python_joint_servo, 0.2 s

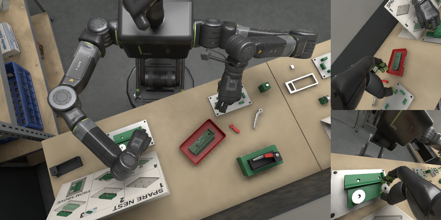R joints 111 18 -100 68 137 -101 -109, 483 -68 58, 0 0 -100, -94 34 0, 20, tips 16 28 124, 24 63 125, 6 65 125, -10 43 56, -22 42 51. L joints 139 74 -80 140 101 -95 63, 331 247 192, 0 0 -100, -100 8 0, 52, tips 15 -13 124, 23 -80 125, 6 -81 125, -10 -41 66, -21 -39 59. Torso joints 179. Base. Camera 574 45 1009, -23 0 -97, -1 100 0
right.servo_j([1.940, 0.314, -1.748, 1.183, 2.399, -1.764, -1.896])
right.gripper.move(0.020)
right.move_thumb(0.016, 0.028, 0.124)
right.move_index(0.024, 0.063, 0.125)
right.move_middle(0.006, 0.065, 0.125)
right.move_ring(-0.010, 0.043, 0.056)
right.move_little(-0.022, 0.042, 0.051)
left.servo_j([2.417, 1.300, -1.392, 2.438, 1.757, -1.658, 1.092])
left.gripper.move(0.052)
left.move_thumb(0.015, -0.013, 0.124)
left.move_index(0.023, -0.080, 0.125)
left.move_middle(0.006, -0.081, 0.125)
left.move_ring(-0.010, -0.041, 0.066)
left.move_little(-0.021, -0.039, 0.059)
torso.move(0.179)
base.move(0.000, 0.000, 0.000)

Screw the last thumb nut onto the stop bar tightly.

right.servo_j([1.938, 0.314, -1.748, 1.184, 2.397, -1.762, -1.897])
right.gripper.move(0.006)
right.move_thumb(0.016, 0.045, 0.119)
right.move_index(0.023, 0.056, 0.123)
right.move_middle(0.006, 0.056, 0.122)
right.move_little(-0.021, 0.041, 0.051)
left.move_middle(0.006, -0.081, 0.126)
left.move_ring(-0.010, -0.041, 0.067)
